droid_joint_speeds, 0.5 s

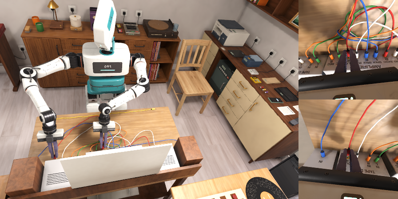R joints 101 50 -113 81 -94 56 -146, 634 -348 65, 41 0 -91, 1 100 0, 10. L joints 94 -1 -103 64 78 -66 72, 612 -67 68, 41 -9 -91, -1 99 -10, 10. Torso joints 305. Base. Camera 1222 -79 1151, -65 27 -71, 23 96 16

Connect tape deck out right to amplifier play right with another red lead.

[-0.07, -0.06, 0.00, -0.10, 0.01, -0.05, -0.04, 1.00, -0.06, -0.05, -0.01, -0.11, -0.02, 0.04, -0.05, 1.00, 0.000, 0.000, 0.000, 0.000]
